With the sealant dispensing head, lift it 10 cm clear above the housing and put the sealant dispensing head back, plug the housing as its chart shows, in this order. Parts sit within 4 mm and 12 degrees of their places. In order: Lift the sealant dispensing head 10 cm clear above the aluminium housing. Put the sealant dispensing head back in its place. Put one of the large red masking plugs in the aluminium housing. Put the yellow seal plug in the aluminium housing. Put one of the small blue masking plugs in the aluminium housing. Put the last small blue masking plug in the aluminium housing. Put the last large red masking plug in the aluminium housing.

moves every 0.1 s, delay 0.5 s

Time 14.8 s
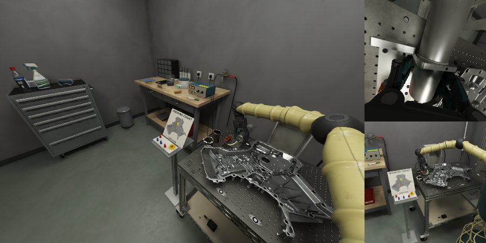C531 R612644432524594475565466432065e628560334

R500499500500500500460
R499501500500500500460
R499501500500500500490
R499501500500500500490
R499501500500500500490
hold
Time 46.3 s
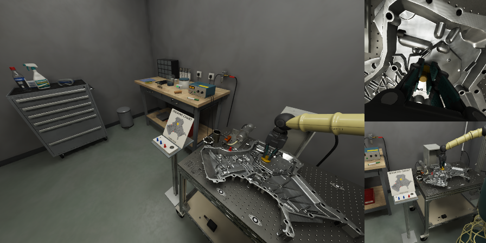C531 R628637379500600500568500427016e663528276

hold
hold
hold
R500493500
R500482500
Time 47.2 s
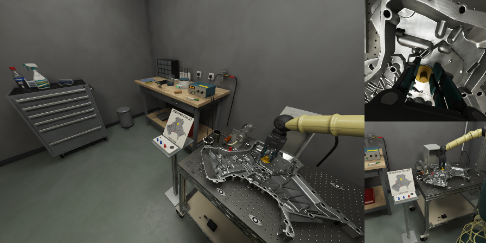C531 R627638379500600500568500427032e662529277

R448494510e475481527
R445498510e474484529
R445500509e474486529
R445500509e474488529
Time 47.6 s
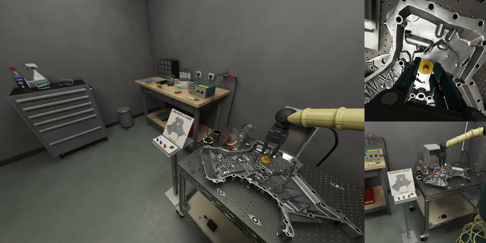C531 R624627380500600500568500427032e661525274

R445500509e472489530
R444500510e469489530
R445500510e468491529
R445499510e467492528
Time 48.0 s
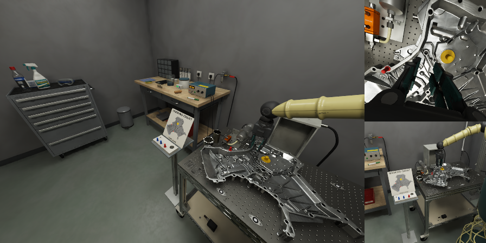C531 R604622384500600500568500427032e652516284

R445499510e466493527
R446500510e466495526
R446500509e465497526
R446500509e464497525
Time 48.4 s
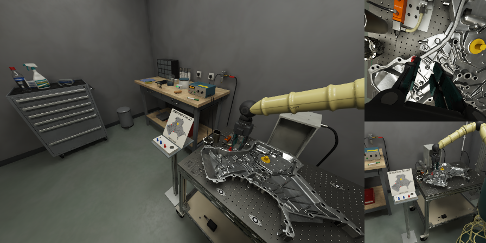C531 R579622388500600499568499427032e638511298

R446500510e462498524
R446500510e461500523
R446500512e461502522
R447500513e460503522
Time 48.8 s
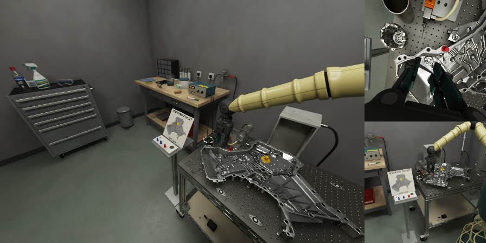C531 R555622393500600500568499427032e623508311

R447500515e459505521
R448500517e459507520
R448500518e459510519
R449499522e458512518
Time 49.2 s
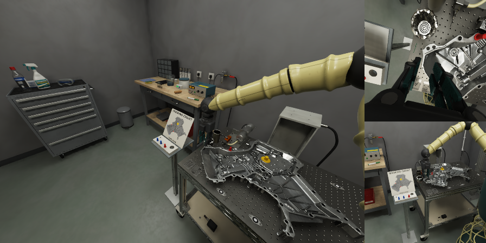C531 R531622398500600499568499427032e605507323

R451499524e458515518
R452499526e458517517
R453500526e457519516
R453500526e456521514
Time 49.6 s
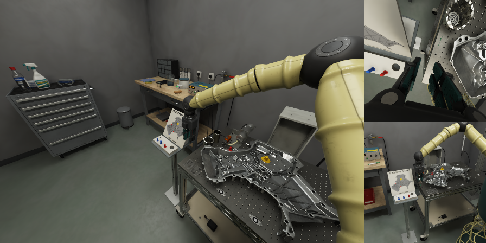C531 R508622404500600499568499427032e587509333

R453500527e455523512
R453500527e453526511
R459507524e458527509
R470518518
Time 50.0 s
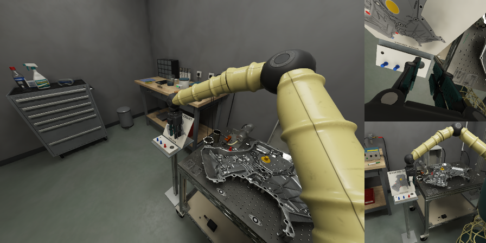C531 R486622415500600499568499427032e567516341

R484522511
R495520505
R500513501
hold
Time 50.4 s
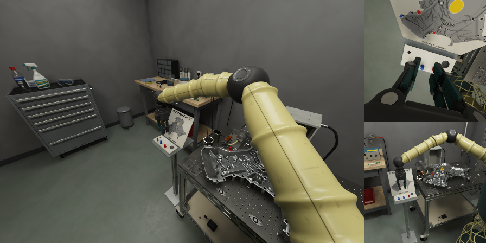C531 R465621427500600499568499427032e547527347

hold
R501500500
hold
hold
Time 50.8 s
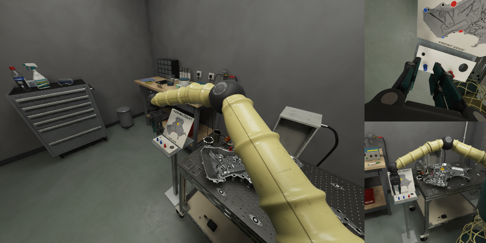C531 R456630432500600499568499427032e537537351

hold
hold
R501500500
hold
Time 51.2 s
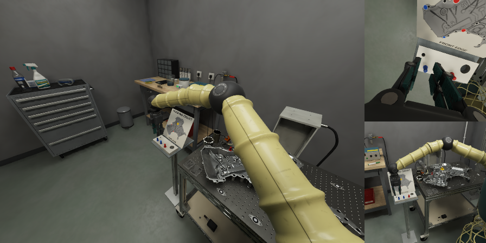C531 R456631432500600500568500427032e537537351

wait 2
R500507498
R501515496
R501519497
R501519499
R500517499e497507502
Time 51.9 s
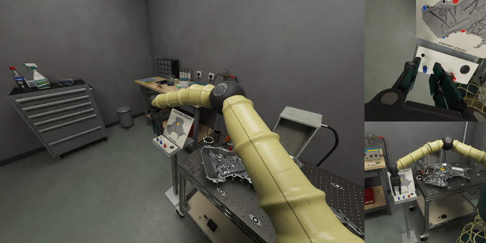C531 R457631432500600500568500427032e537537351

R499512499e497504501
R499505499e499501500
hold
hold
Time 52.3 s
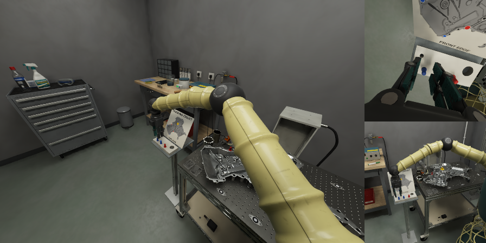C531 R457637432500600500568500427032e538539352

hold
R500500500500500500468
hold
hold
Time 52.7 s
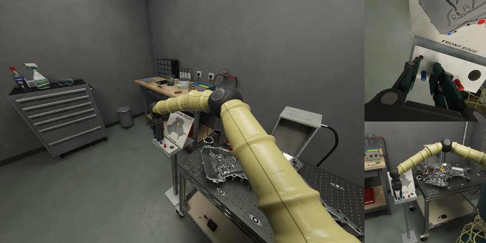C531 R457642431500600500568500427032e537542352

hold
hold
hold
R500494500
R500484500
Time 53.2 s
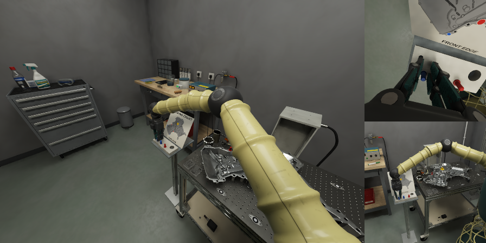C531 R457642431500600500568500427011e537542352

R500472500
R500461499
R508459495e510473491
R521464489
R533474483
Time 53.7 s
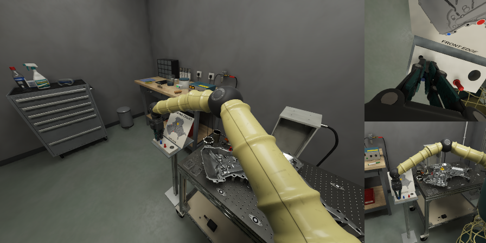C531 R457642431500600500568500427010e537541352

R541488480
R545498478e544478489
R547501477e543478487
R547500477
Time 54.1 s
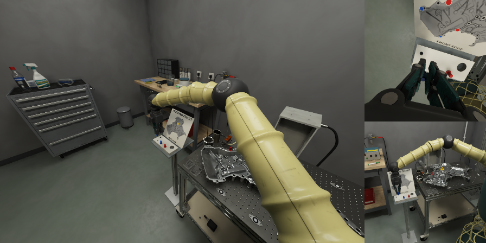C531 R459627430500600500568500427010e540532349

R546499477
R546500478
R547500480e539487483
R547499483e537488482
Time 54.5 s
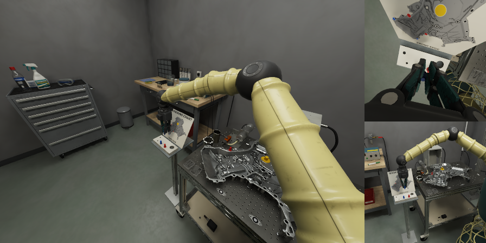C531 R475620422499600501568501427010e557520344

R547498485e538491482
R549497489e539494483
R550496494e538497483
R550497499e536500484
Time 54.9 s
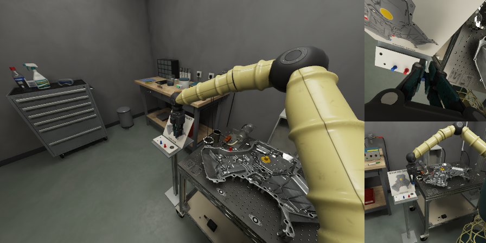C531 R495620412499600501568501427010e577512337

R550498503e533503485
R543504504e527505489
R529514503
R515520502
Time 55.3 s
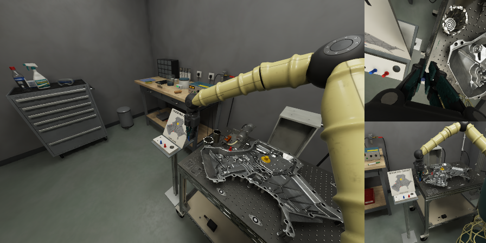C531 R517619405499600500568501427010e594508329

R505518501
R501512500
hold
hold
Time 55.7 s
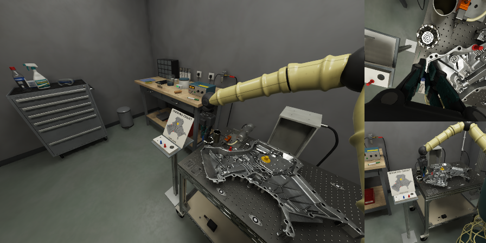C531 R538618405499600500568501427010e609509323

hold
hold
hold
hold
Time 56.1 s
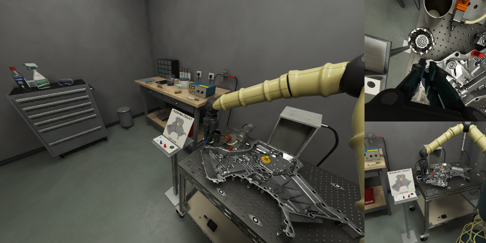C531 R542626405500600500568500427010e611513324

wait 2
R502504502
R505508505
R506510505
R505510504
R502510502
R501510500
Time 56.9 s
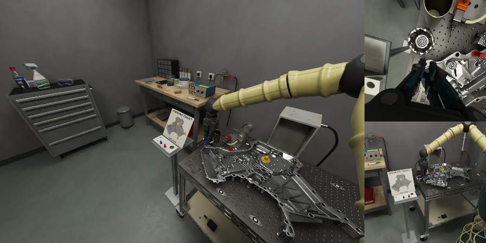C531 R542626405500600500568500427010e611513324

R500510500
R500510499
R500505500
hold
